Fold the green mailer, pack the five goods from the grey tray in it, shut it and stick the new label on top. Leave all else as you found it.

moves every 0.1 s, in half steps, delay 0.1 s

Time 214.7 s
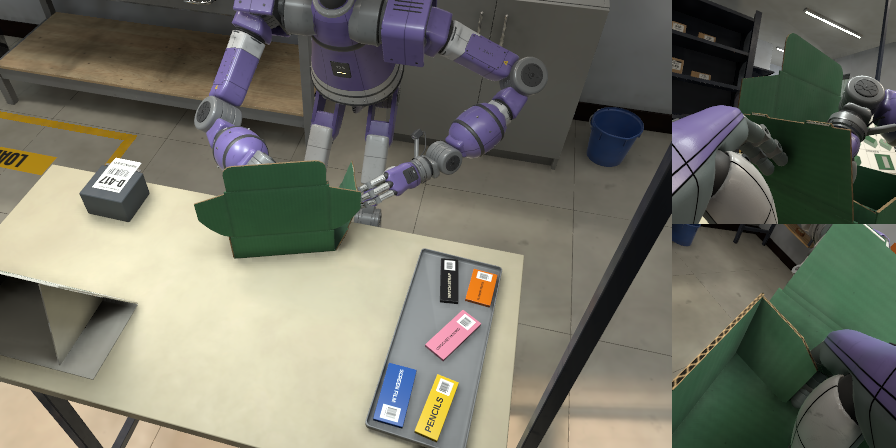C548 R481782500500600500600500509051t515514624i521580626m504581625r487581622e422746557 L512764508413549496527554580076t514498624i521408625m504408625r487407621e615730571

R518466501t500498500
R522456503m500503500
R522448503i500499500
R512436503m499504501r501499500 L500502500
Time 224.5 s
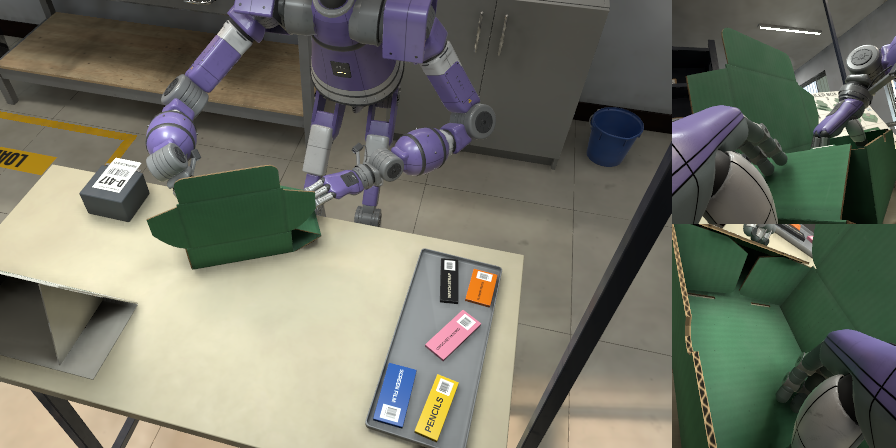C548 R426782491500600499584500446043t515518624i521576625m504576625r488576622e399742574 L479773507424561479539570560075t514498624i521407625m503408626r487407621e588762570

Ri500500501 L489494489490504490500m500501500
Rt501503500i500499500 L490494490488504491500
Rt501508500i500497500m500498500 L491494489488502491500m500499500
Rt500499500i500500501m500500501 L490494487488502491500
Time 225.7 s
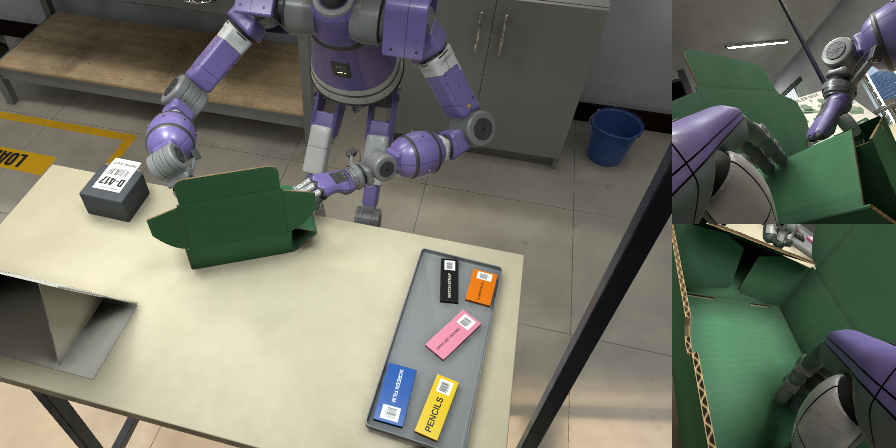C548 R426782491500600499584500446042t515518625i521575625m504576625r488576622e399741574 L474770501431566470551574544076t514498624i521407625m504407626r487407621e586760560

L499496498502498496500t501495501i500504501m500501500r500505500
L498492497504496492500t501487501i500507501m500503500r500506500
L498488497505494491500t501477499i500513500m500507500r500506500
Rt500499500 L498490497504494489500t502468495i499518499m500510499
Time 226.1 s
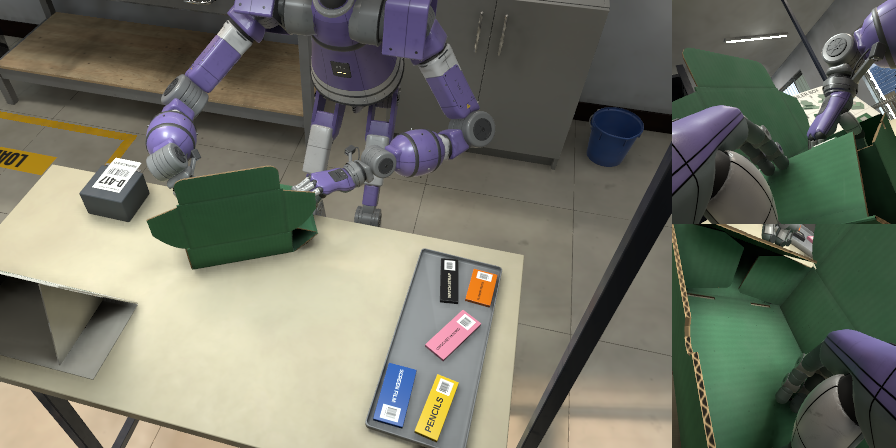C548 R426782491499600499584500446042t515518625i521575625m504576625r488576622e399741574 L474769501435570470553570547059t516487625i521415626m504411625r487413621e585761560

L491492495499494493500t502470493i499517498m500509499
Rt500499499i500502500 L484496492495494496500i500516497m500513498r500502500
L481500492492496499500t500494498i500509498m500511499r500507500
L480502490490496497500t499505502i500504500m500507500r500513500
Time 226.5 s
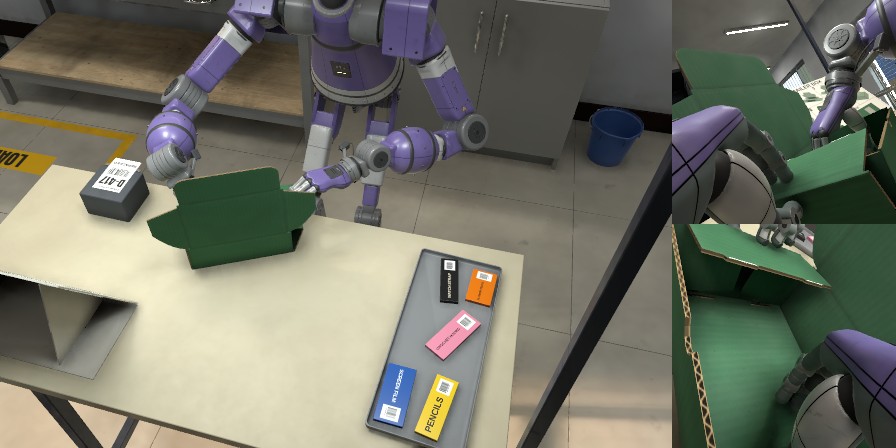C548 R426782491500600499584500446043t515518624i521575625m504576625r488576622e399742574 L472767500438571466554570547020t517463620i521431624m504426624r488418621e581764560

L479502489493496491500t498509503i500501501m500501501r500514500
L476504488495496484500t499506503i500501501m500500501r500510500
L476504488496498478500t500504502i500500501
Rt500501501 L477506490497498480500t500502500r500502500
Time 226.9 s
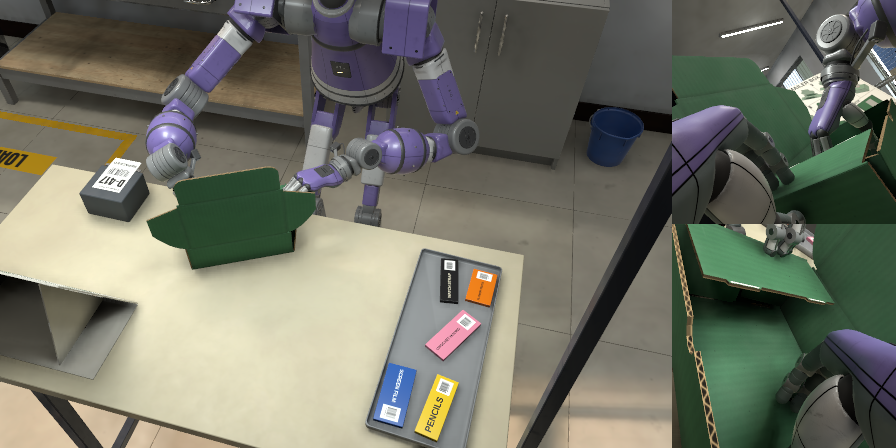C548 R426782491500600499584500446043t515517624i521575625m504576625r488576622e399742574 L468767498444573461558568545027t515471623i521431625m504427625r487431621e576765559

L481508489498498481500t500503500i500499500r500501500
Ri500502501 L484510489498498484500
L485512491498498484500t500502500i500499500
L484514492499500483500m500499500e480496475
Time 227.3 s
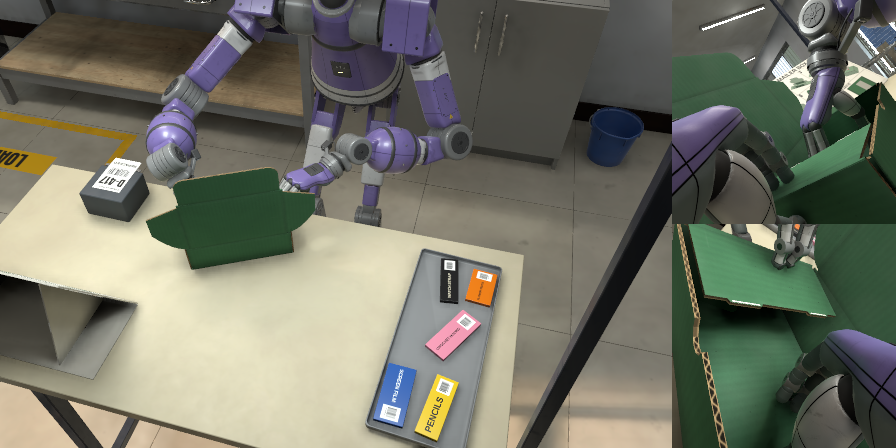C548 R426782491500600499584500446043t514518625i521576625m504576625r488576622e399742574 L465767496453578459565562544032t515475624i521429625m504427625r488432621e571766554

L483516491499500483500t501501500e479494473
Rt501500500 L484518492499500483500i500501500e478496479
L488518494t501500501e484500489
Ri501501500
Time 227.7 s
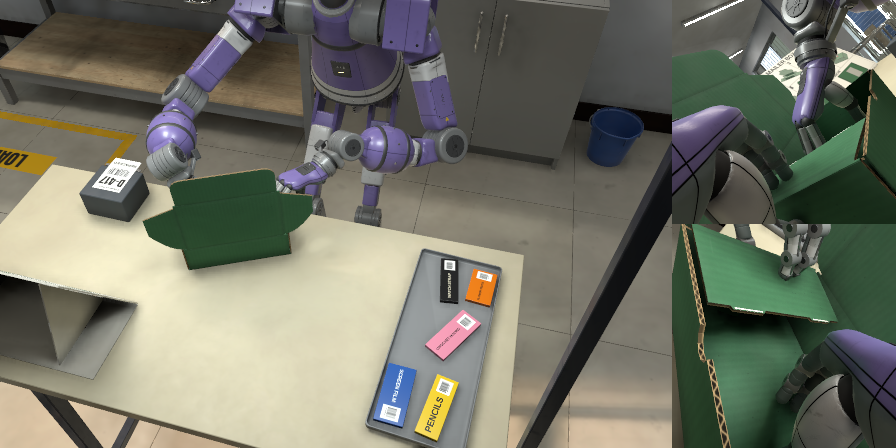C548 R426781491500600499584500446043t515518625i521576626m504576625r488576622e399741574 L463768495462582457571556543037t514478624i521426625m504425625r488432621e566765549

hold
Rt501501500
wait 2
Rt502501499 L495518496500502503500t501500500i500502500m500500501r500498500
L491518495496506508500t501506500i500496500m500495500r500491501
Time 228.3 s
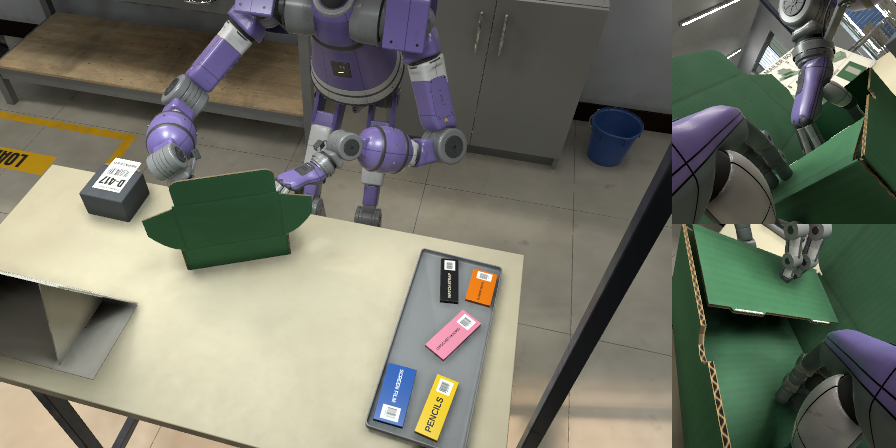C548 R426782491500600499584500446043t515518625i521576626m504576625r488576622e399742574 L463768495461581457571556543038t514479624i521426625m504425625r488432621e566765549

L486520495496506505500t502512500i501490500m500490500r500484500
Rt499500500 L486518495t502513500i501488500m500489500r500484500
Rt499499501 L490514497500500500500t502511500i501491500m500492500r500489499
L496510498502500499500t501503500i500498500m500501500r500499500
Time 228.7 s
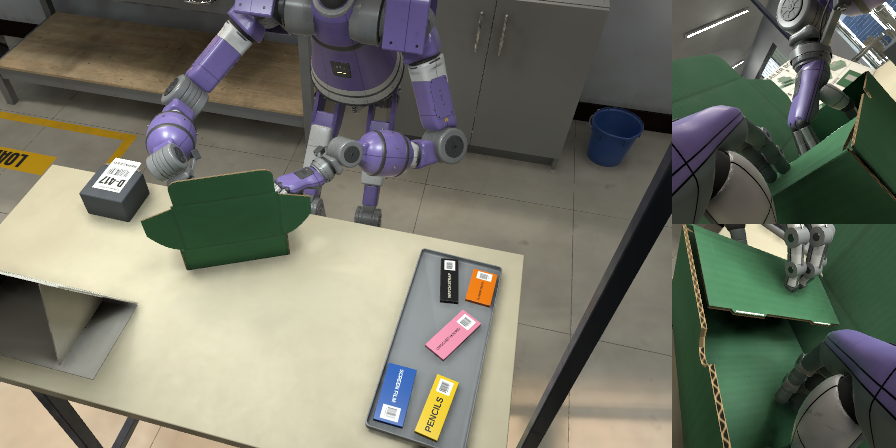C548 R426782491500600499584499446042t516519624i521575625m504576625r488576622e399742574 L460770494457579456570560539062t514491624i521414625m504415625r487415622e566765550

L499506496501500489500m500503500r500502500
Rt499499500 L499504493501498479500t500495500i500502500m500501500r500505500
L498506491502498473500t500491500i500504500m500501500
L499506493504498472500
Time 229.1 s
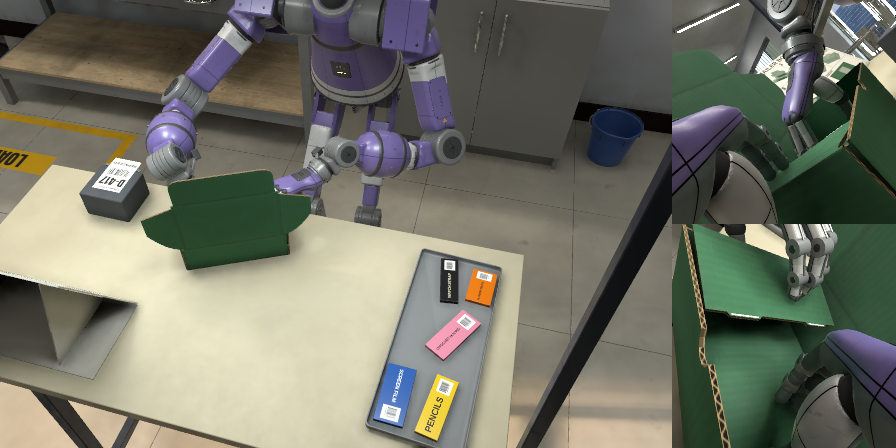C548 R426782491500600499584500446042t516519624i521575625m504576625r488576622e399742574 L460771494463582456574555540063t515492624i521414625m504416625r487416622e565765548

Ri500502500 L501508492504500472500t500492500i500505500m500502500r500502500
L501510492505502474500i499505500m500503500r500503500
Rt499498500 L503512490505506474500t500495500i499506500m500504500r500503500
L504512492505510474500t500496499i499506500m500505499r500504500
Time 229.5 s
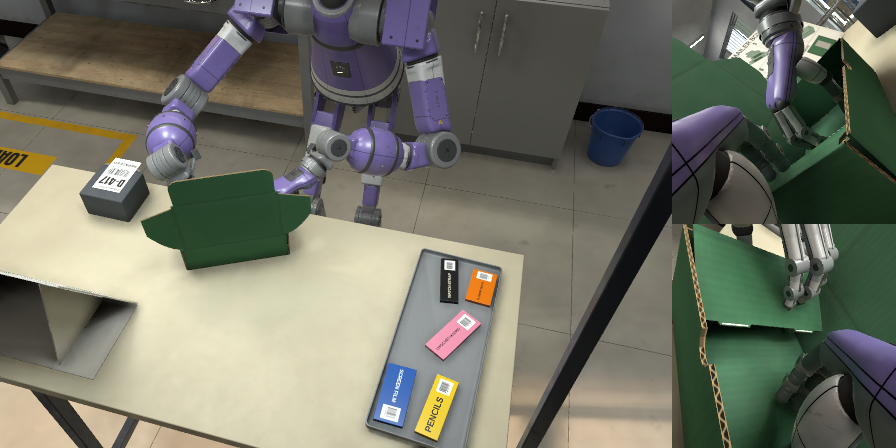C548 R426782491500600499584500446042t515519624i521576625m504576625r488576622e399742574 L461773493481589458583537541051t515484625i521418625m504418625r488420622e560760539

L507512492503512475500t500495499i500505500m500503500r500504500
L508512494504512476500t500495499i500505500m500503500r500504500
L508508494506512475500t500496500i500505500r500503500
L506506495506514475500t500496500m500503500r500503500
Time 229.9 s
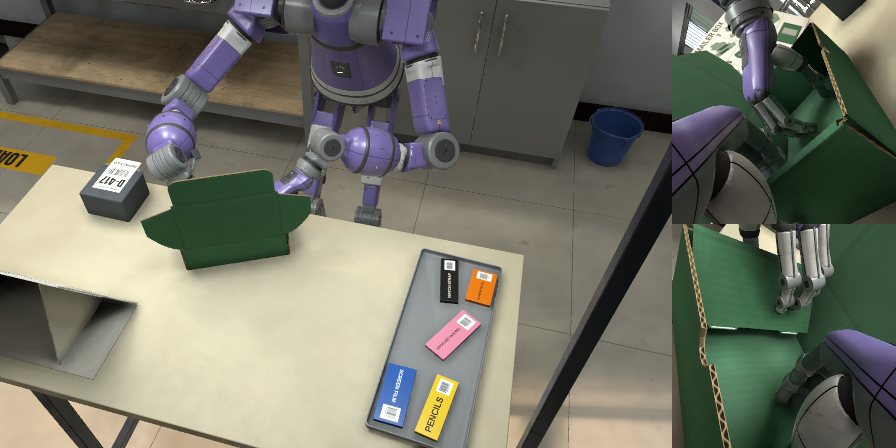C548 R426782491500600499584500446042t515519624i521575625m504576625r488576622e399742574 L463774492493592462592521534041t516478624i521422625m504422625r488425622e558755532

Rt499498501 L506504495506514478500t500497500i500505500m500503500r500503500
Ri500502501 L506504495506514478500t500497500m500503500r500503500
Lt500497500i500505500m500503500r500503500
Rt499497500 Li500505499m500503500r500503500
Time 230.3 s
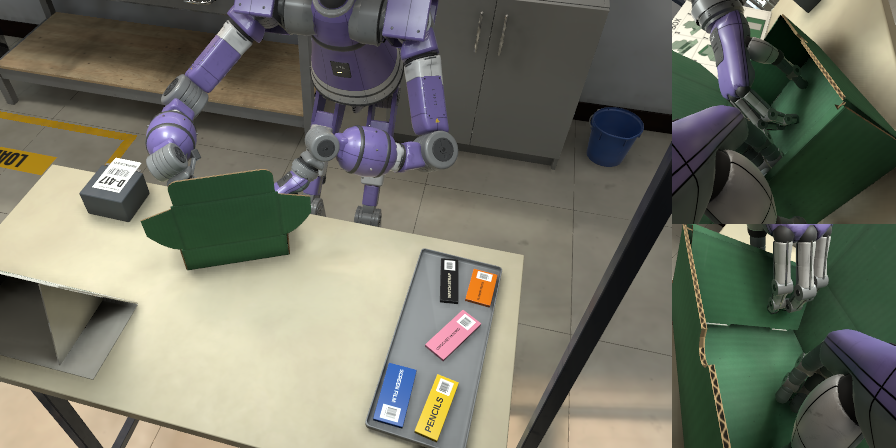C548 R426782491500600499584500446042t515519625i521576625m504576625r488576622e399742574 L464775491503593465596507526036t516475624i521424625m504424625r488428622e556752528

L502502499502500499500t500497499i500506499m500503500r500503500
Lm500503500r500503500
Rt499498500i499501500 L500502497t500498500r500501500
Rt499499500 Li499505500m500502500r500501500
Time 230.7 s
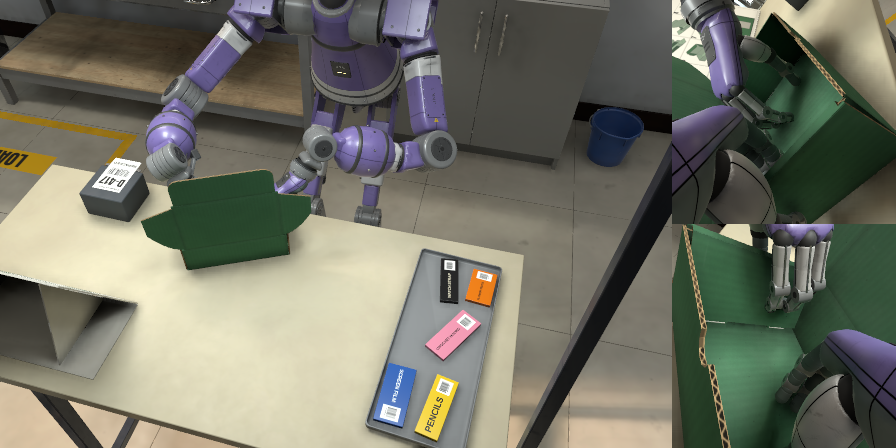C548 R426781491500600499584500446044t515517625i521576626m504576625r488576622e399742574 L464775491505594465597504524029t516471623i521427625m504427625r488431622e555751527

Lt500499500r500501500
Lt500498500i500505500m500503500
Rt500499500 Lt500497499i500506499r500501500
Rt499500500 Lt500496499i500506499m500503499r500502500
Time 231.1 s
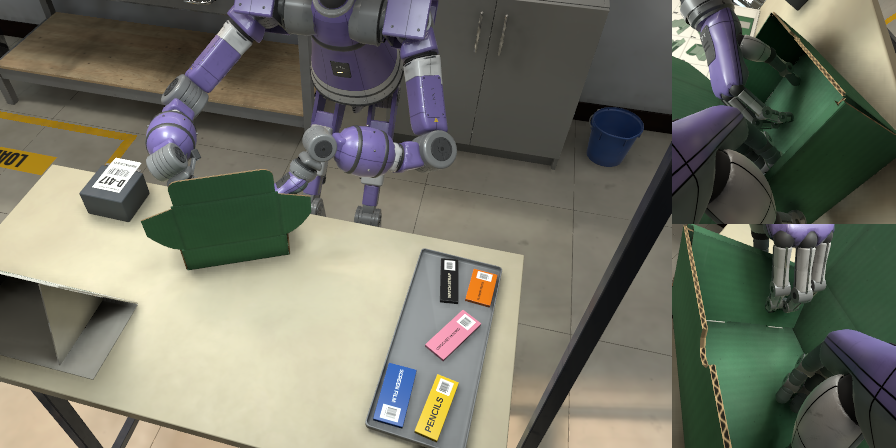C548 R426781491500600499585500447044t514517625i521576626m504576625r488576622e399742574 L464775491505594465597504524027t516470623i521428626m504429625r488431622e555751527

Rt500501500i500501499 Lt500495499i499507499m500504499
Lt500495499
L502500499t500495499i500506499r500502499
Ri500499500 Lt500494499i500506499m500503500
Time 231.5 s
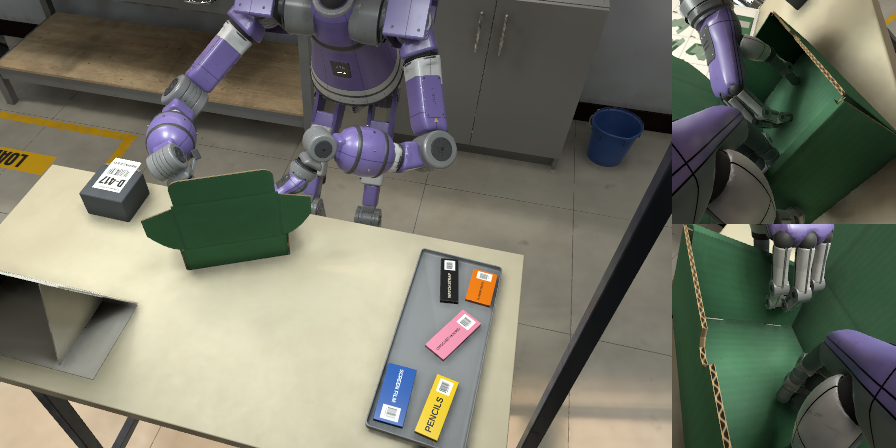C548 R426782491500600499584500446044t515517624i521577625m504576625r488576622e399742574 L464775491505594466597503524021t516467623i521431625m504432625r488433622e555751527

hold
Rt500501500i500499501 Li500506499
Lt500491498i500508498m500504499
Lt501487496i499510497m500505498
Lt501485495i499511497m500506498r500501500
Lt501484494i499512497m500507498
Ri501500500 Lt501483494r500502500
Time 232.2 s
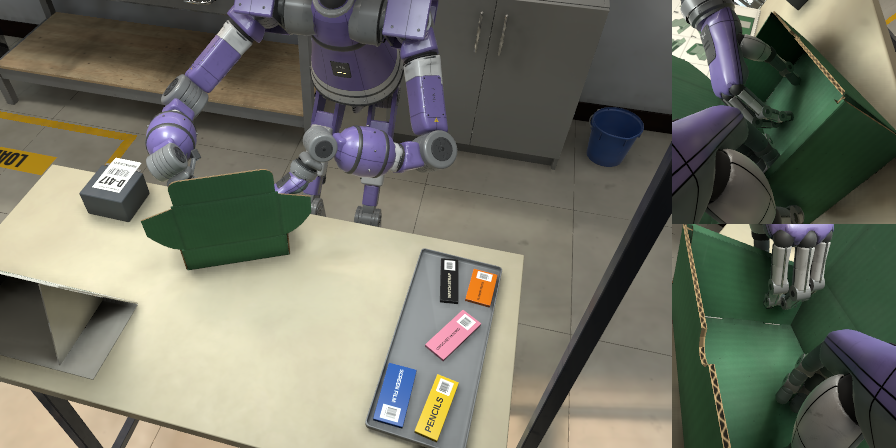C548 R426782491500600499584500446043t515517624i521576625m504576625r488576622e399742574 L464775491505594465597504524017t516466623i521433625m504433625r487434621e555751527

Rt501502500 Li500513496
Lt502481493i500514496m500507498
Lt502480492m500508498r500503499
L502500499498500504500t502479492i499515496
Rt500502500 L503500500499500508500t502477491i499516495m500508497
L503500500499500511500
L502498499499500511500t503475489i499517494m501510496
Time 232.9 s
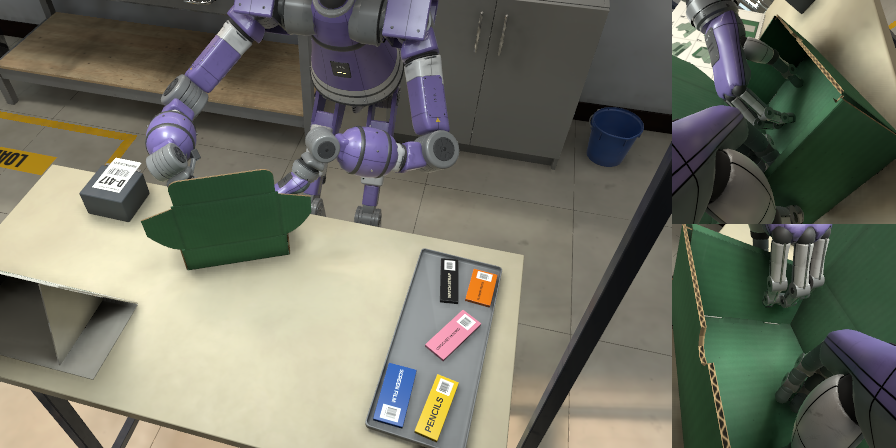C548 R426782491500600499584500446043t515518624i521576625m504576625r488576622e399741574 L464775491501594465597508524017t516466623i521434626m504434625r487435621e557751528

Ri500499500 L502498499497500512500
L502498499498498514500t503473488i499518494
L502498499498498514500
Ri499499500 L500496500497500512500t504472487i499519493m500511496r501504499
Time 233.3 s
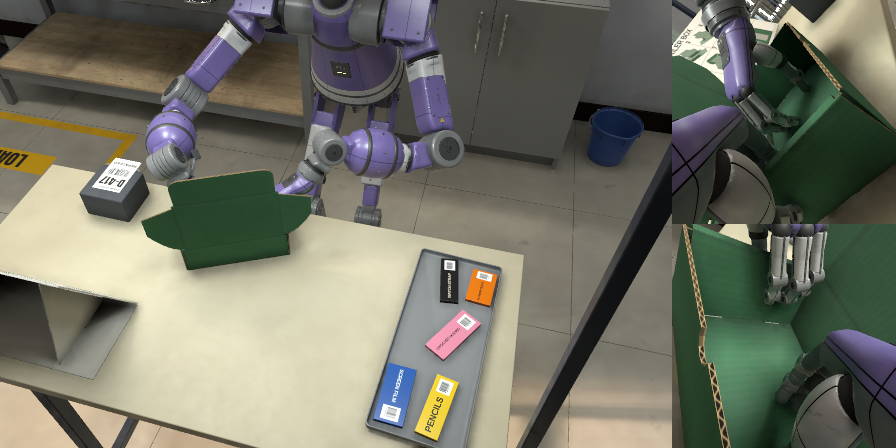C548 R426782491500600499584500446043t515518625i521576625m504576625r488576622e399741574 L465775491493593464595517525015t515465623i522435625m505434626r487434621e561753531

L500496500
L498498501498500504500
hold
Ri501501500 Li498514495r500505499
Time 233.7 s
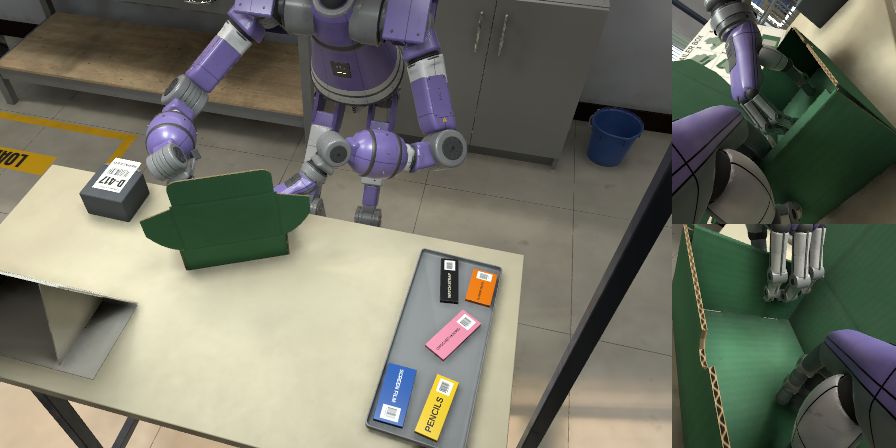C548 R426781491500600499584500446042t515518625i520574625m504576625r488576622e399741574 L465775491490592462595521524010t516462622i522438624m505436625r488435621e562754532

hold
hold
Ri501502500
hold
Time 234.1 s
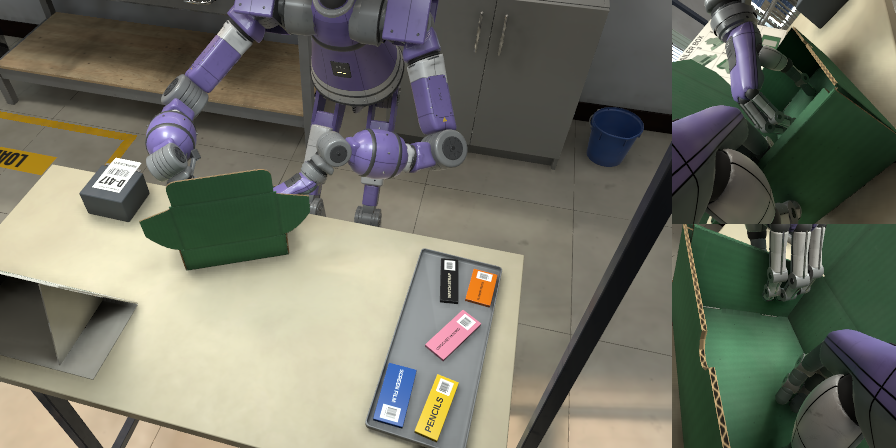C548 R426781491500600499584500446042t515518624i521575625m504576625r488576622e399741574 L465775491490592462595521524008t516462622i520439624m505437625r488435621e562754532

hold
hold
Rt501501499i500502501 Lr500505499
hold
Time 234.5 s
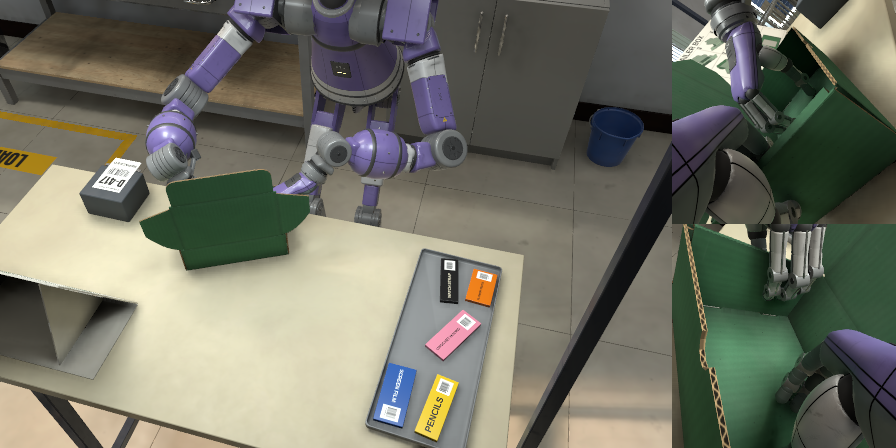C548 R426781491499600499584500446042t515518624i521575625m504576625r488576622e399741574 L465775491490592462595521524008t516462622i520440624m505438625r488436621e562754532

hold
Rt500499500 Lt504476489r501506498
Li500511496
L500498500499500506500
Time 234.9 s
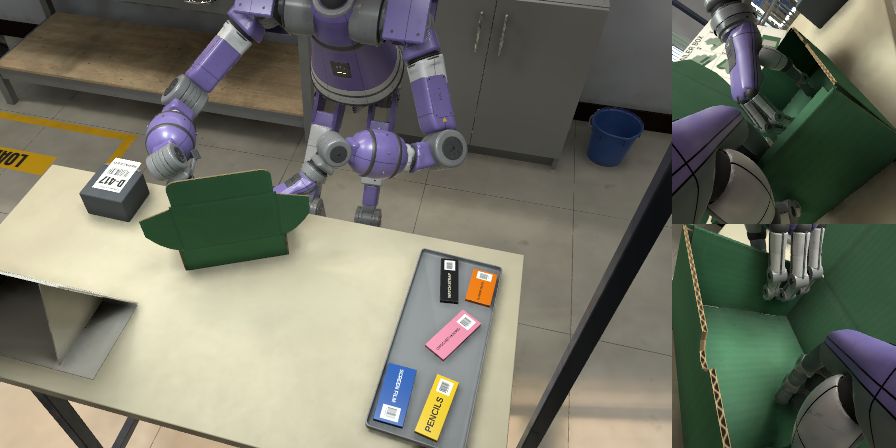C548 R426781491500600499584499446041t515519624i521574625m504576625r488576622e399742574 L465775491490592462595521524005t516460622i520441624m505439624r488436621e562754532

Rt500499501i500504501 L500498500499500511500t503475488i500512496m500508497r500505499
L503498500500498513500
Ri501505501 L503500500499498511500m500508497
L503500500497498512500r500507498
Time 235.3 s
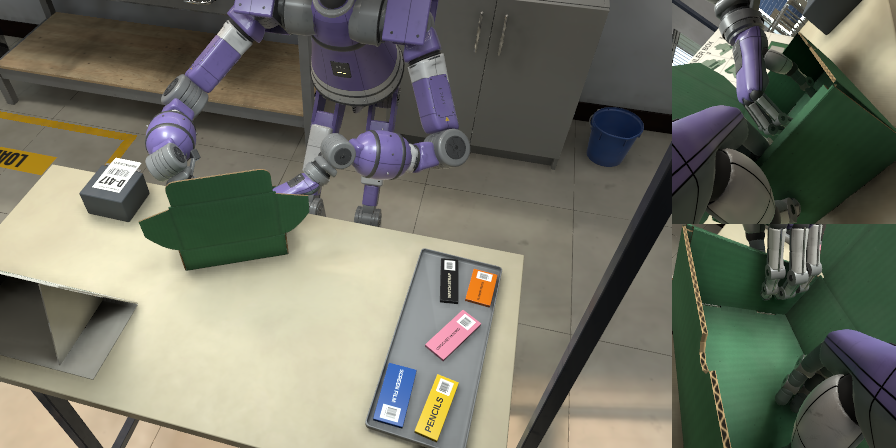C548 R426781491500600499584499446042t515518624i521574626m504576625r488576622e399742574 L465775491484591462593527524004t516460622i521442624m504439625r488436622e565755534

Ri501505500 L503500500497500512500
Rt499499500i500506500 Lr501508497
Ri500505500
L502500499500498503500
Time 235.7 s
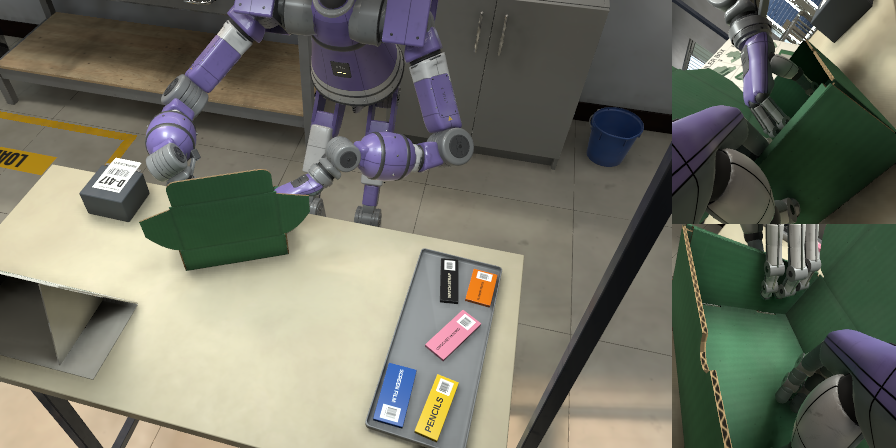C548 R426781491500600499584500446042t515519624i521576625m504576625r488576622e399742574 L465775491478589461592533523004t516460622i521442624m504439625r488435622e567756536

hold
L500498500
Rt500498500
Ri500502501 L499498498502498496500
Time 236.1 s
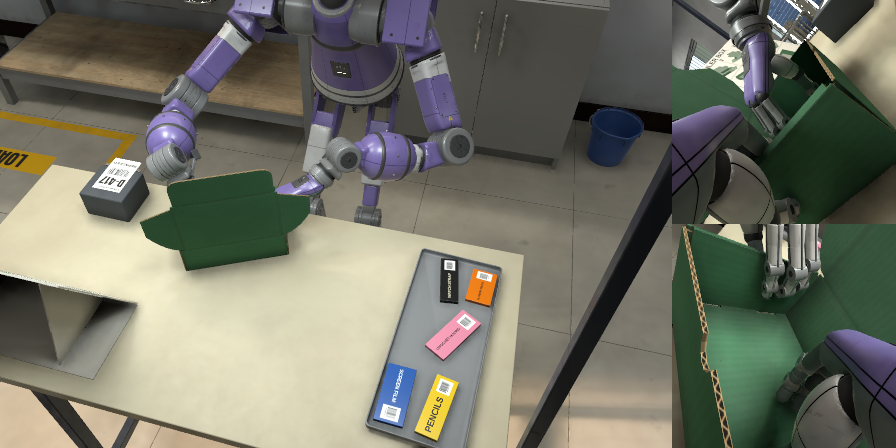C548 R426782491500600499584500446042t515519624i521577625m504576625r488576622e399741574 L465775491478589460591533523004t516460622i521442624m504439625r488435622e568756537

L497500500503498490500
Rt500498500i500501500 L496500498503500488500e485490481
Rt500499500i500501500 L494502499502500486500e484488479
Rt500501500 L494502499502498486500
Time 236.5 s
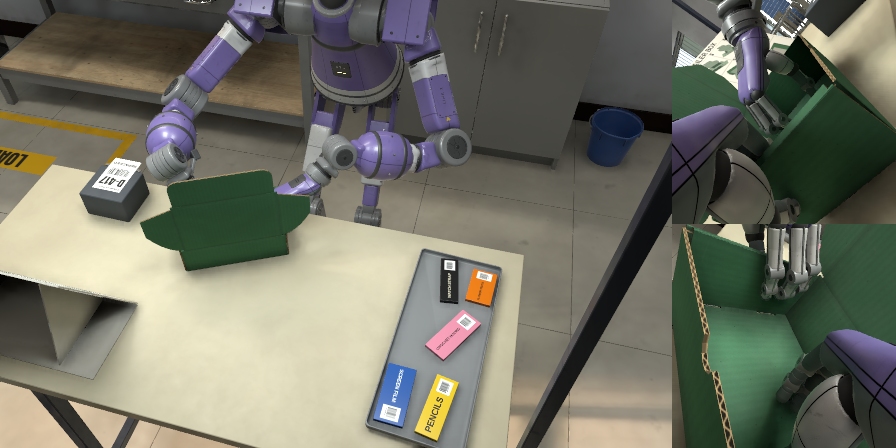C548 R426782491500600499584499446044t515517624i521577625m504576625r488576622e399742574 L465775491485591462594525523004t516460622i521442624m504439625r488436621e565754533

L496504501502498486500
Ri501500500 L497506500503500488500t505476489
L497506500505500486500
Rt501501500 L496508501503500485500
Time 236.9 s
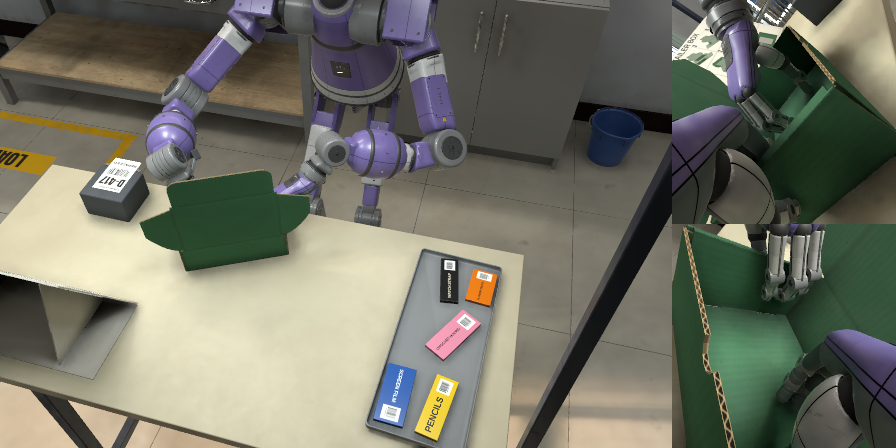C548 R426782491500600499584500446044t515517624i521577625m504576625r488576622e399742574 L465775491492593463596517524004t516460622i521442624m504440624r488437621e562753531

Ri501499500 L496508501503498485500
L496510501503498485500
L496510501503500485500
Rt501502500i500498500
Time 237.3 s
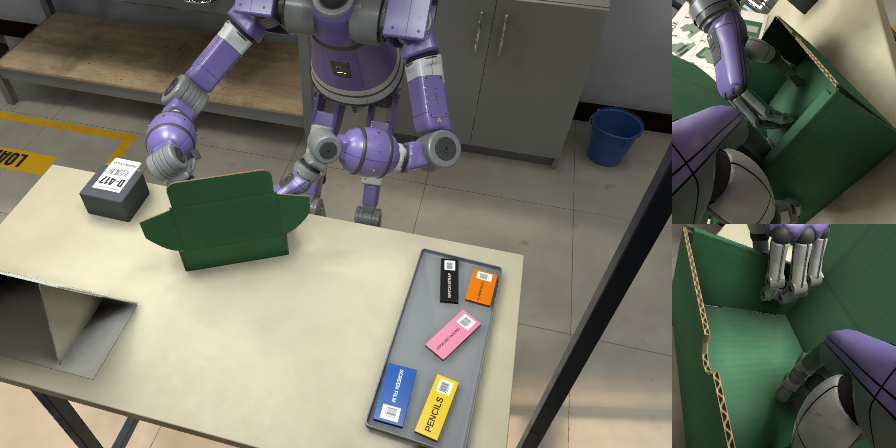C548 R426782491500600499584500446044t515517624i521577625m504576625r488576622e399742574 L465775491502593464597507525004t516460622i521442624m504440624r488439621e558751528

Lt504474488r500504499
L498510501
hold
Ri500498500 Lt504477489i499509496m500506498
L498512501495500496500t503483493i499505498m500503499r500503499
Ri500497500 L497514502486500495500t502488495i500503499m500502499r500502499
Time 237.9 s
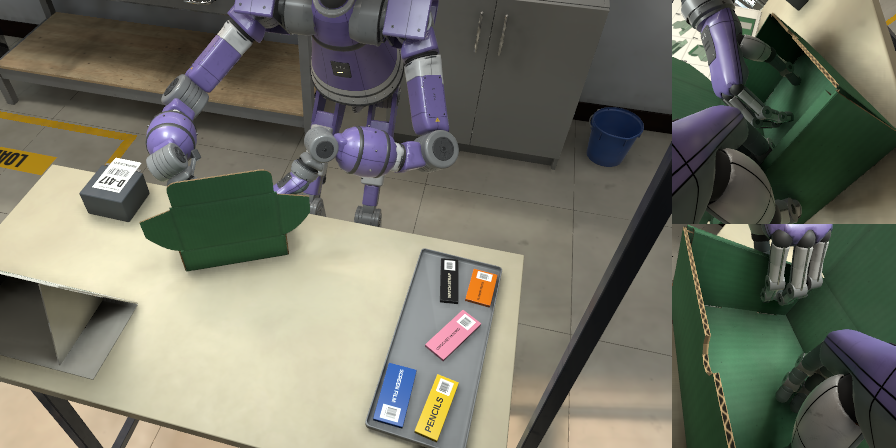C548 R426782491500600499584500446044t515518624i521577625m504576625r488576622e399742574 L464775491504593465597505524004t516461622i521442624m504440624r488439621e556751527

L498514504482498496500t502491497i500501500m500501500
L498514504481498495500t502493498i500500501r500502500
L500514503481500495500t502495499i500499501m500501500r500502500
L500514503481500495500t502496499
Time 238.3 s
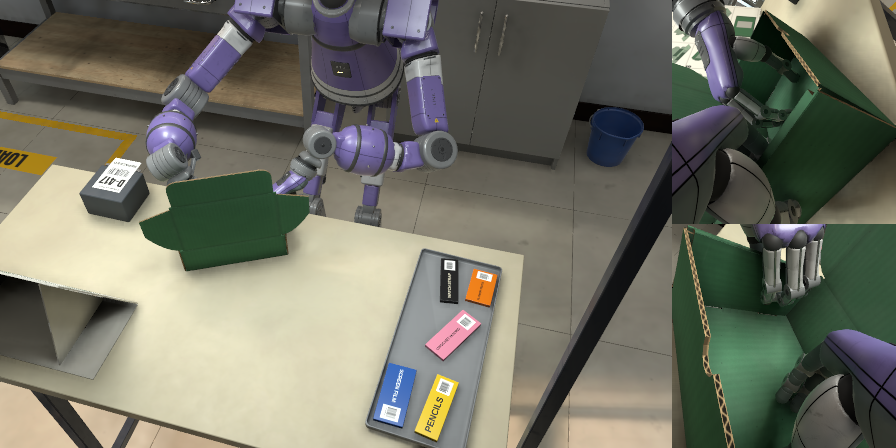C548 R426782491500600499584500446043t515518624i521576625m504576625r488576622e399742574 L464776491507589454597505524006t516461623i521441625m504439625r487438621e556752528

L500512503481500495500t502496499m500500499
L498512504481500495500
L498510504481500495500t502497499i500499500
L498510504482500496500i500502499m500500501
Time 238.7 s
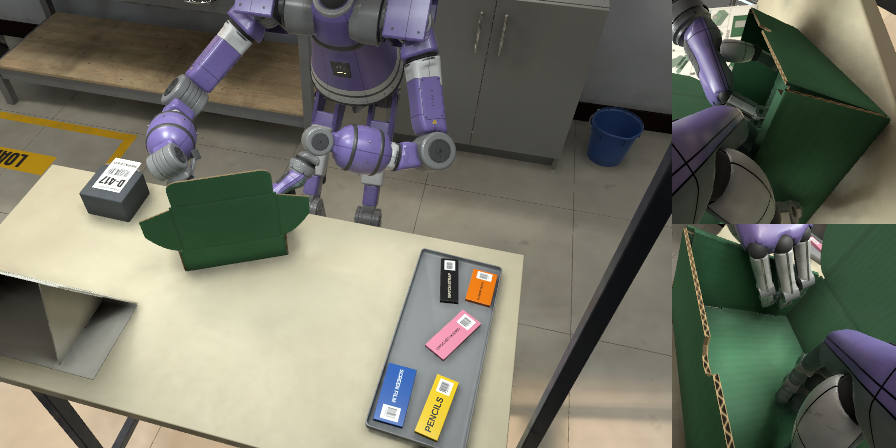C548 R426782491500600499584500446043t515518624i521576625m504576625r488576622e399742574 L464776491509581442597506523007t516462623i521440625m504439624r487439621e556754530

L498512504488500497500
Rt501502500 L500514503t500497499m500501500r500501500
L500514503
L500514500500500500500
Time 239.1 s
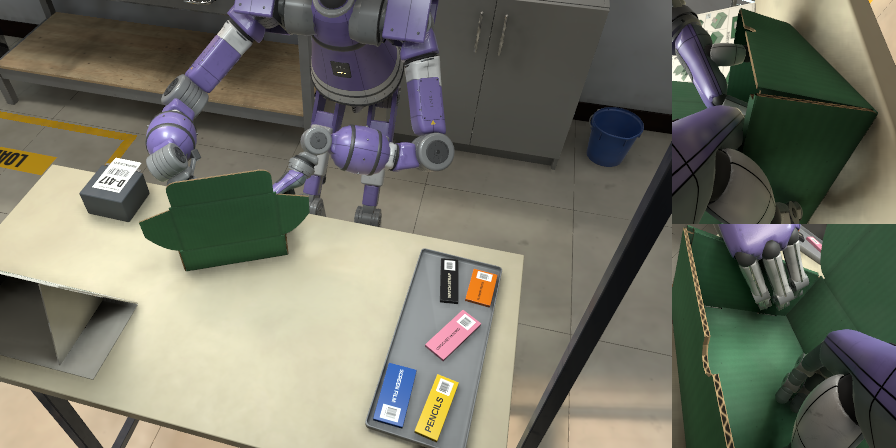C548 R426782491500600499584500446043t515518624i521576625m504576625r488576622e399742574 L464777491511575435597506523007t516462623i521441625m504439625r487439621e555756532

L500516500
L500516500
Lt502496499
hold
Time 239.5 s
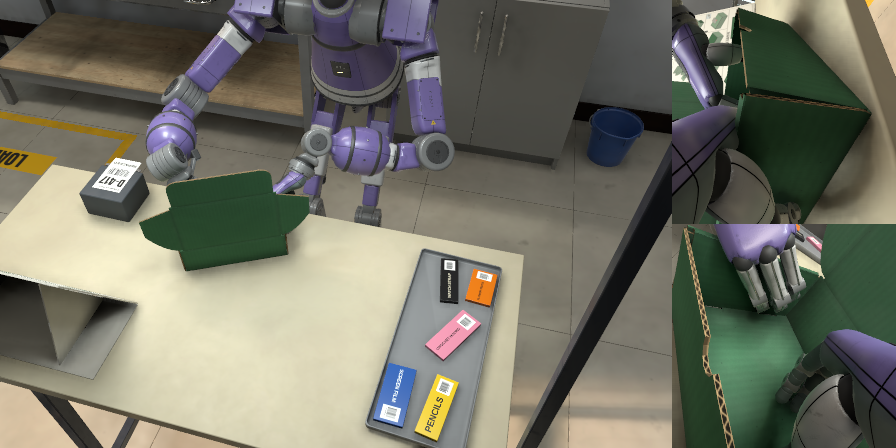C548 R426782491500600499584500446042t515518624i521576625m504576625r488576622e399742574 L464779491510575435597507523007t514463623i521441624m504440624r487439622e556756533

Lt503496499
hold
Li500499500
L501514502t503497500
L500516500t501498500
L500518500t501499500
L500518500
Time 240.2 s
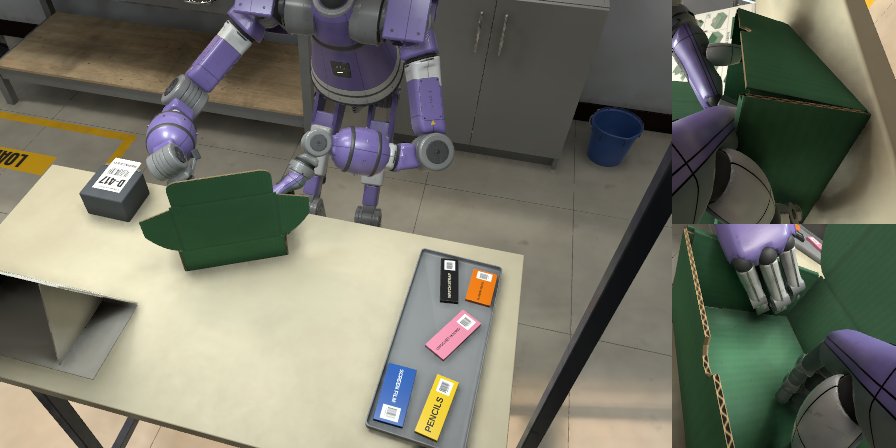C548 R426782491500600499584500446042t515518624i521576625m504576625r488576622e399742574 L464779491510576435597507523009t515464624i521440624m504440624r487439622e555756533

hold
L503518500
Rt500501501
Lt501498500
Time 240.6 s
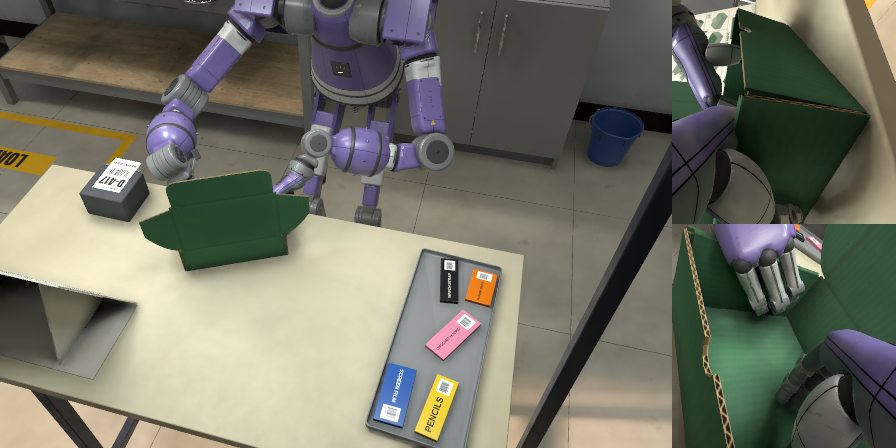C548 R426782491500600499584500446042t515518624i521576625m504576625r488576622e399742574 L464779491510576436597507523009t515465624i521440624m504440624r487439621e555756533

hold
Ri500501500 L502516499t501497499
Rt501500500 L502514499t501492497i500503499m500501500r501501500
L502510499t502486495i500506498m500503499r501502499
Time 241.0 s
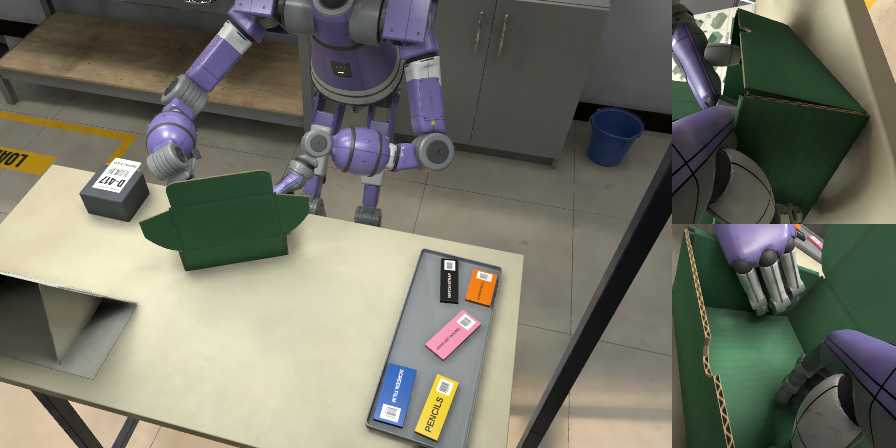C548 R426781491499600499584500446041t515519625i521575625m504576625r488576622e399741574 L464779491510576436597507523009t515465624i521441624m504440624r487439621e555756533

R500508500t501499499 L502508499t502485495i500506498m500503499
L499504498
Ri500501500
Rt500499500 Li499505498m500503499
